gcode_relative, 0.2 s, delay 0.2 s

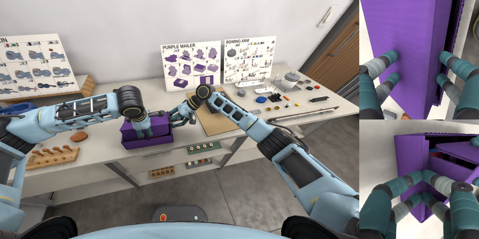R 498 33 80, -12 64 -76, -16 74 65, 0, tips 18 -2 130, 19 10 131, -19 9 132, -19 -4 129. L 447 151 114, 30 6 -95, -93 -20 -31, 53, tips 18 33 130, 19 -36 131, -19 -37 131, -19 33 131. Base. Head 0 50. Camera 126 0 549, 64 0 -77, 0 -100 0

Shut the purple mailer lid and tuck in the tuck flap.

T2 G91 G1 X-8.4 Y-2.5 Z-6.6 A-0.8 B2.3 C0.0 S74.1
T2 M100 (thumb) 0.0 3.1 1.1
T2 M100 (index) 0.0 -4.2 0.0
T2 M100 (middle) 0.0 -5.2 0.0
T2 M100 (ring) 0.0 0.9 0.0
